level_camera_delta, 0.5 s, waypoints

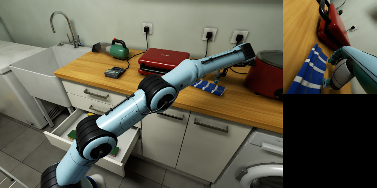R 399 476 746, 27 92 28, -65 -4 76, 62, tips 18 16 148, 25 96 150, 5 95 149, -15 96 144, -33 98 130. Camera 1000, -1 62 79, 100 2 0

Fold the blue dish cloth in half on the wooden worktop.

R497483486488564521481t500510500i500490499m499492500r500491500l501492500
